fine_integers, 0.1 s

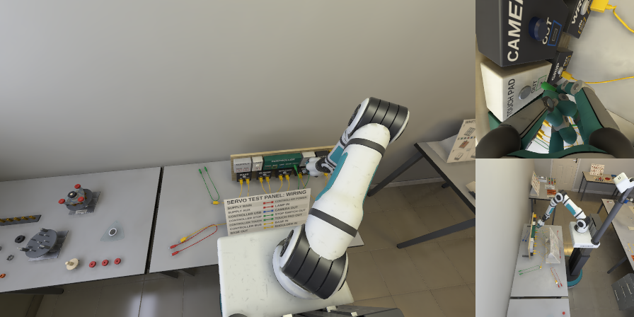R 550 -313 971, 49 -1 -87, -69 61 -40, 20, tips 0 33 86, 10 4 143, -5 -11 124, 2 9 141, 18 6 101. Base. Camera 13 174 1875, 59 -9 -80, -14 -99 0
55046,-31345,97085,-11733,23938,-3237,1977,0,3269,8633,983,426,14304,-494,-1058,12445,198,908,14140,1839,598,10094,0,0,0

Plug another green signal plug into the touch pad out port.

56293,-31587,97746,-11722,23812,-3339,2286,0,2802,9989,-676,397,13237,-1392,-1884,10764,552,-657,13182,2053,716,9055,-22,-1,-2
